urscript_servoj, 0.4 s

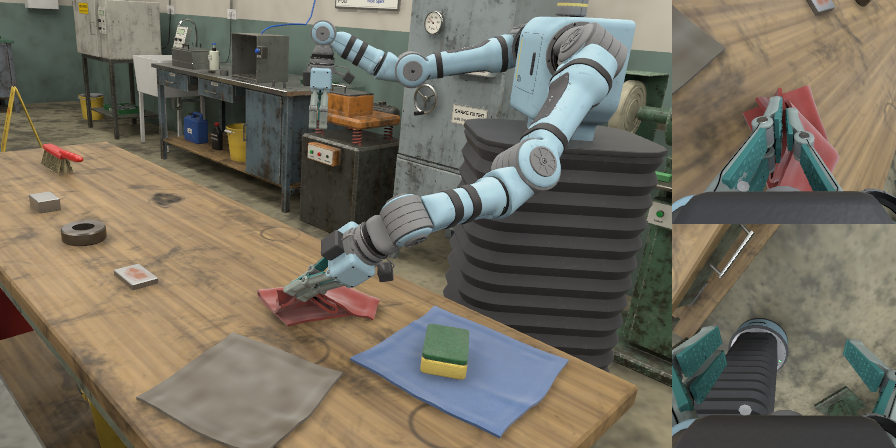R joints 70 0 45 0 -115 0, 553 -212 208, 0 0 -100, 0 -100 0, 120. L joints 32 41 41 79 -60 -30, 533 459 59, 67 -32 -67, 7 -87 49, 3. Torso joints 420. Camera 462 1321 484, 2 -94 -34, -100 -4 5
servoj([1.2164, -0.0001, 0.7916, 0.0001, -2.0091, 0.0000]) # right
rq_move(0) # right
servoj([0.5654, 0.7121, 0.7204, 1.3798, -1.0418, -0.5218]) # left
rq_move(248) # left
set_torso([0.420])

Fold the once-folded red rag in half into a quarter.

servoj([0.5668, 0.7161, 0.6470, 1.5049, -1.0329, -0.7783]) # left
rq_move(244) # left
